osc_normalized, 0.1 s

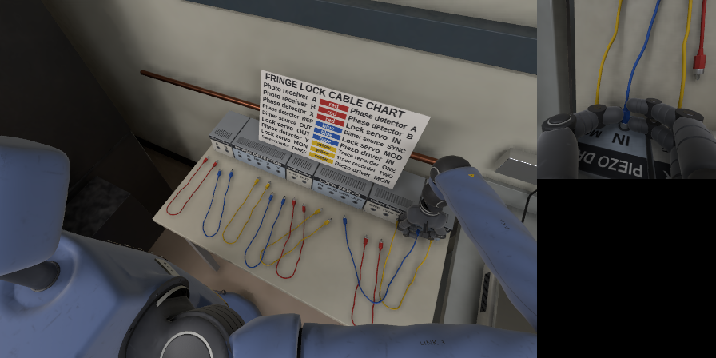R 683 -606 36, 0 -16 -99, -5 99 -16, 5, tips 0 -16 158, 15 9 160, -15 13 160. Base. Camera 135 -369 1001, 45 31 -84, 47 -88 -7

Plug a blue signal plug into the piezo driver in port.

[-0.005, 0.003, 0.011, 0.000, 0.000, 0.000, 0.81, 0.000, -0.008, 0.005, 0.000, 0.008, 0.004, 0.000, 0.007, 0.005, 0.000, 0.000, 0.000]
